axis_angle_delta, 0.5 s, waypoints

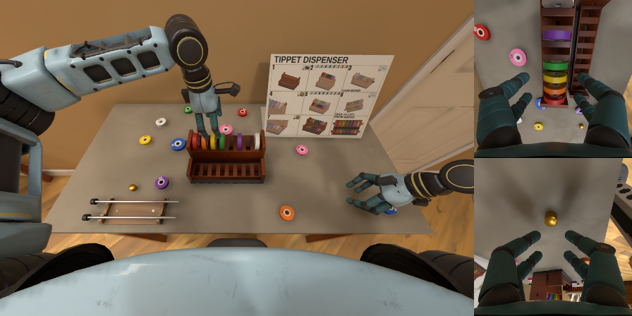R 285 -373 56, 15 40 -91, -94 35 0, 35, tips 19 -26 131, 19 25 131, -19 26 131, -19 -26 131. L 463 72 186, 6 -8 -99, -100 -1 -6, 69, tips 19 43 131, 19 -43 131, -19 -43 131, -19 43 131. Base. Head 0 58. Camera 121 -2 540, 53 0 -85, 0 -100 0

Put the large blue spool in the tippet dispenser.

right position: 0.0 0.0 0.0; rotation: -1.00 0.00 0.01 0.1; gripper: 3.5; thumb: 0.0 0.0 0.0; index: 0.0 0.0 0.0; middle: 0.0 0.0 0.0; ring: 0.0 0.0 0.0
left position: 2.9 11.8 -2.1; rotation: -0.95 -0.21 0.22 36.6; gripper: 6.9; thumb: 0.0 0.0 0.0; index: 0.0 0.0 0.0; middle: 0.0 0.0 0.0; ring: 0.0 0.0 0.0
base: 0.0 0.0 0.0
